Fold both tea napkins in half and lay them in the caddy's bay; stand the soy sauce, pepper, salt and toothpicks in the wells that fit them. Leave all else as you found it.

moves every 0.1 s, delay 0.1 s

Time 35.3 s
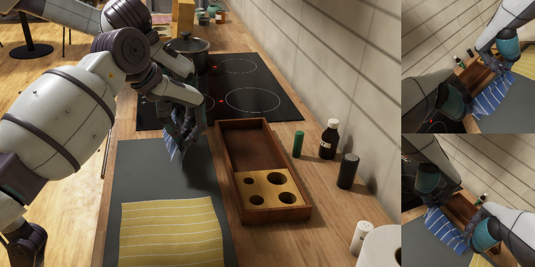C532 R487614428500600500593500537000t522554651i531565654m505564653e401601329 L483614464500600500401500514000t522450652i530433655m506437653e421598572

R511504502 L510504503
R512505502 L512505503
R513506502 L513506503
R514506502 L514506502
R514506503 L514506502
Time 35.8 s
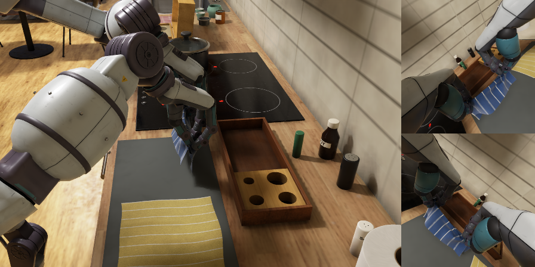C532 R493617429500600500593500537000t522554651i531565654m505564653e404601332 L489617466500600500401500514000t522450652i530433655m506437653e421598572

R514506503 L514505502
R515506502 L514505503
R515506502t502516494 L514506503
R515505502 L514506503
R515505502 L515506502
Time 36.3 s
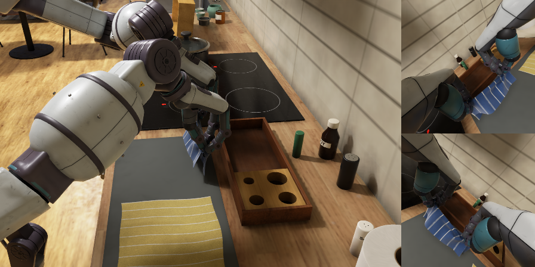C532 R501620430499600500593501537000t522554651i531565654m505564653e406601336 L496620467500600500401500514000t522450652i530433655m506437653e422598571

R515505502 L515506502
R514506502t502516493 L515506501e503498498
R514505502 L515505502
R515504502 L516505502
R516505502 L515507501
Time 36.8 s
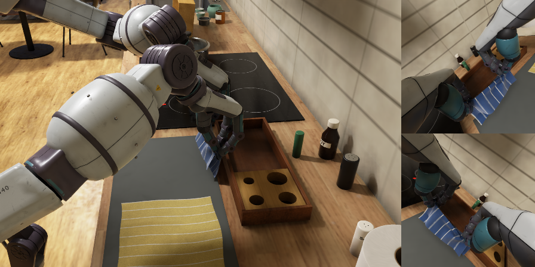C532 R509622431499600500593500537000t521554651i531565654m505564653e409601340 L504623468500600500401500514000t522450652i530433655m506437653e423598570

R516506502 L516506502
R515505502 L516504502
R514505502 L516504502
R514504502500500499500 L515504502
R515504502 L515504503
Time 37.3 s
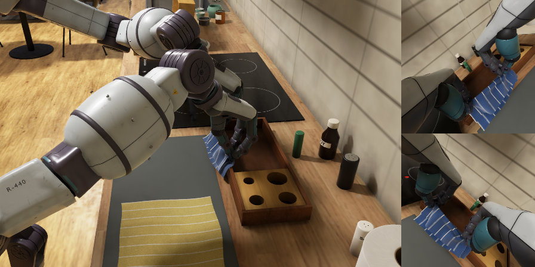C532 R516625432499600500593501537000t521554651i531565654m505564653e413600344 L512625469500600500401500514000t522450652i530433655m506437653e425598568

R516503502 L515503502
R516502501 L515503502
R515503501 L515504502
R515504502e508494506 L515503502
R515505502e508494507 L515503502
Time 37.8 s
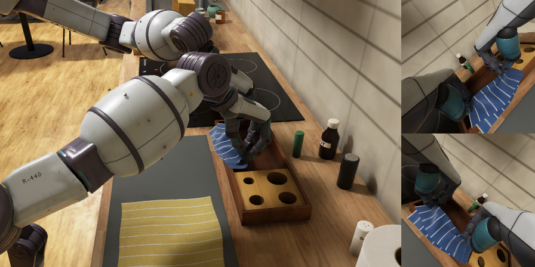C532 R525627433500600500593500537000t521554651i531565654m505564653e416599349 L520627470499600500401500514000t522450652i530433655m506437653e427598565

R515505501 L515504502
R513506502 L514506502
R512507502 L512508502
R511508502 L511507501
R510508501 L510507501
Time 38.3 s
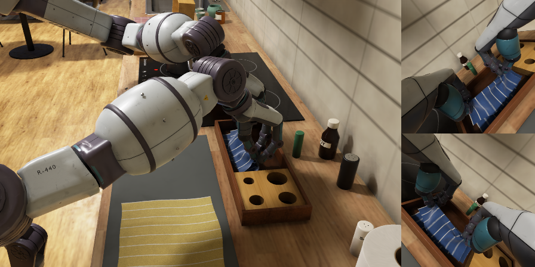C532 R532630434500600500593500537000t521554651i531565654m505564653e420597353 L527630471500600500401500514000t522450652i530433655m506437653e429599562

R509508501 L508507501
R507506501 L506506501
R505506501 L505505501
R504505501 L504505501
R503505500 L503505500
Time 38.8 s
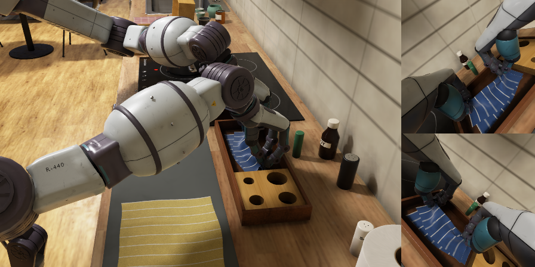C532 R536634435500600500593500537000t521554651i531565654m505564653e421597356 L531633471500600500401500514000t522450652i530433655m506437653e430600561

R502503500 L503504500
R501502500 L502503500e502498500
hold
L500500500
hold
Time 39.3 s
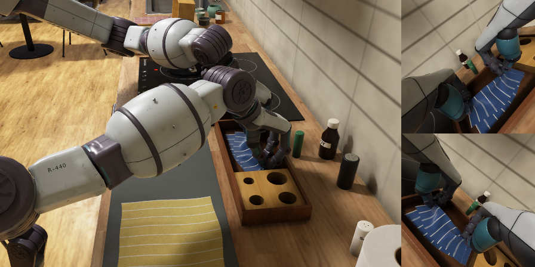C532 R536635435500600500593500537000t521554651i531565654m505564653e421597357 L532635471500600500401500514000t522450652i530433655m506437653e430600561

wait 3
R499500499t502513495i498490496m501496498 L499500500t501483494i499513495m500502499
R498500499t501500499i499501499m501505500 L498500500t500496498i499502498m500493501
R497500499t500484502i500514501m501515501 L497500500t499511501i500489500m500484502
R497500500t500479502i500515501m500515500 L497500499t499517501i500485500m500481502
R498500499t500479503i499515501m500515501 L497500499t500519502i500484501m500486501
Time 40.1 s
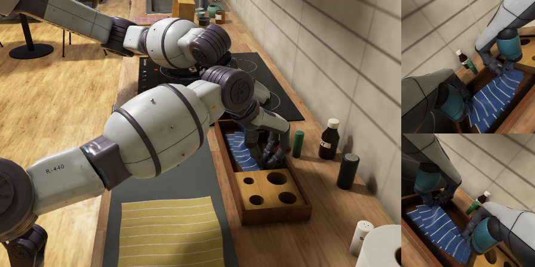C532 R536635435500600500593500537004t521547652i531572654m506573654e421597357 L531635471500600500401500514005t522454652i530428654m506428654e430600561

R498500499t500490501 L498500499t500510501i500492500m500489501
Rm500508501 L499501500t500503500m500493500
Rm500506501 Lm500495501
Lm500496501
hold
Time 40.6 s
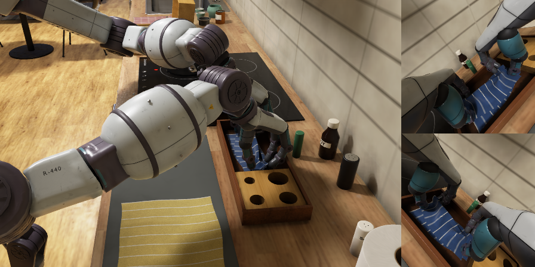C532 R535635434500600500593500537030t521532653i530583655m506583654e420598356 L530635471500600500401500514031t521467653i530417654m506415655e429600561

Rm500504501
R501500501 Lm499498500
Lm499499500
Rm500504502
hold
Lm500500501
R501500501 L501499501
R501498501m500502500 L500498501m500501500
R500496501500499500500 L500495500
R499492501500499499500 L499492499500500499500
R499490500 L498489499500500498500m500501500
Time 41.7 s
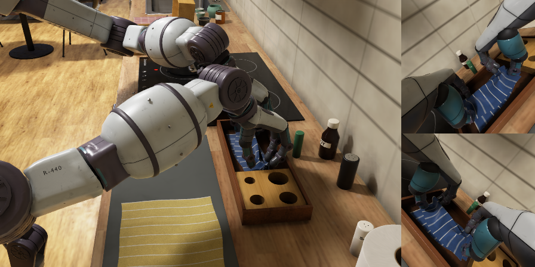C532 R534633434501600500593499538031t521532653i530583655m506586655e420598356 L530633471500600500401500514031t521467653i530417654m505416655e429600561

R498489499501500499500m500498500 L498488500
R497490498501500498500m500497499 L498488500500500499500
R495492498 L497488499500500499500
R494494498 L495491498500500499500
R492496497 L492495498
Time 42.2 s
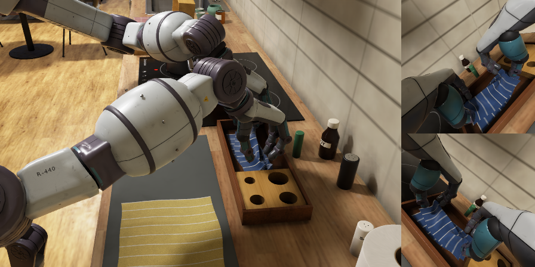C532 R533628434503600501593497538030t521532653i530583655m506583654e419597353 L529627471503600500401503514030t521467653i530417654m505417655e430598562

R491499497 L490499497
R491500498 L489499496500500500500
R493498499 L491499497
R495500499 L494500498
L497500499
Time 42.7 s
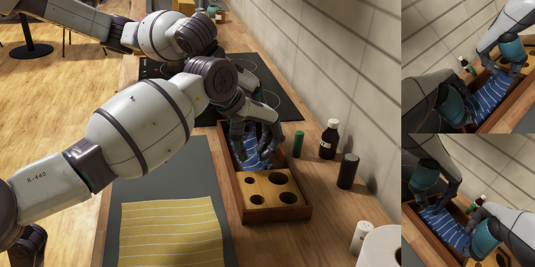C532 R529627433503600501593496538030t521532653i530583655m506583654e417599350 L524626469504600500401504514030t521467653i530417654m505417655e428599564

R499501500
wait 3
Rt500504500i500496500m500497500 Lt500497500i500502500m500504500
Rt500507500i500492500m500493500 Lt500494500i500506500m500507500
Rt500510500i500489500m500490500 Lt500490500i500509500m500510500
Rt500510500i500494500m500490500 Lt500490500i500511500m500506500
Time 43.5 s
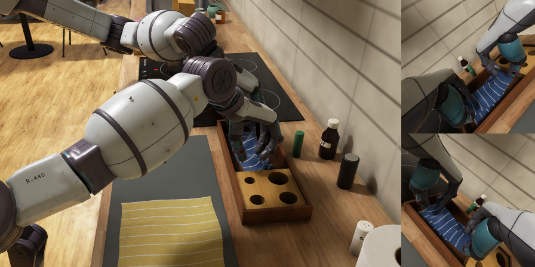C532 R528628433503600501593497538024t522536653i530580655m506581654e417599350 L524626469503600500401503514025t521465653i530419654m505420655e428599564

Rt500504500i500495500m500495500 Lt500496500i500504500m500506500
Rt500500499m499500500 Lt500497500i500504500
Rt500505498i500494498m500499499 Lt500499499m500502499
Rt500501500i500499499m500499500 Lt501491497i500507498m501503498
Rt500502500i500498499 Lt500499500i500501500m500501500
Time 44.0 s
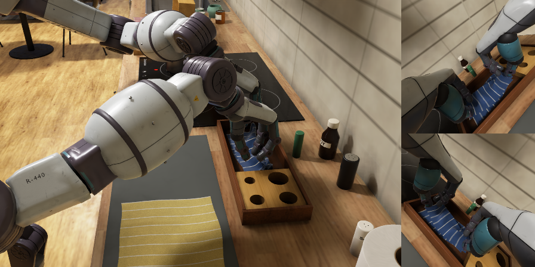C532 R528628433503600501593497538008t522543653i530571655m505573654e417599350 L524626469503600500401503514008t521456653i530428655m505429655e428599564

Rt501507498i500495499m500497499 Lt500497499i500502499m500502500
Rt502516494i500489496m500495497 Lt501492498i500505498m500503499
Rm500495498 Lt500503501i500499501m500499500
Rt501509497i500495498 L500501500t500502501i500499501m500499500
R500502499t501506498m500499500 L501502500t500497499i500502499m500501500
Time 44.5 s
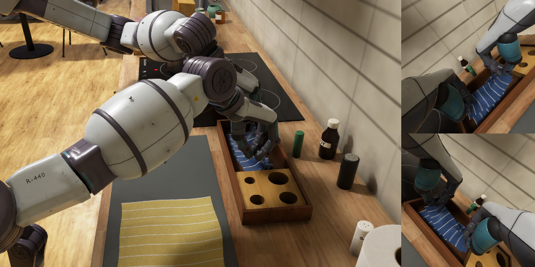C532 R528628433503600501593497538000t522552650i530565653m506567652e417599350 L524626469503600500401503514000t522450651i530433653m506432653e428599564

R500504499t501505499i499496499m500501501 L501504500t499502501i500498500m500499501
R500505499t499493502i500504501m500504502 L501506499
R501506499t499493503i500505502 L500508499
R501507500i500504501 L500509499
R501508501m500502501 L501509500t500501500
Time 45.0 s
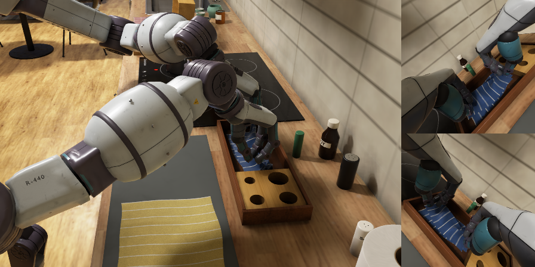C532 R528630432503600501593497538001t521548652i530569654m506569654e416599350 L524628469503600500401503514004t521454653i530429654m506429655e428600563

R502507501 L502509500
R503507500 L503509501
R503507500 L503509500e500500501
R502507500e500500499 L503508500
R502506500e500499499 L503507501
